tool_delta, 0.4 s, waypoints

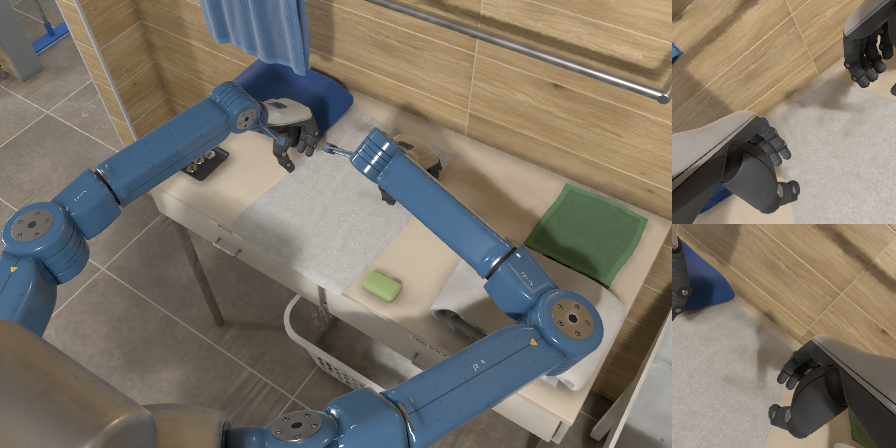R 67 1086 948, 0 100 4, 52 -4 85, 40, tips 21 36 176, 29 97 178, 6 97 178, -18 98 173, -39 101 155. L -163 1080 1057, 3 100 1, -59 3 -81, 40, tips 22 -36 177, 30 -97 178, 5 -97 178, -18 -98 173, -39 -101 155. Camera 2051, -5 79 62, 100 7 0

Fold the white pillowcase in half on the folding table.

R494487500501498508501t500499500i500500500m500501500r500500500l500500500 L502470509499499500499t500501500i500500501m500500501r499500500l501500500
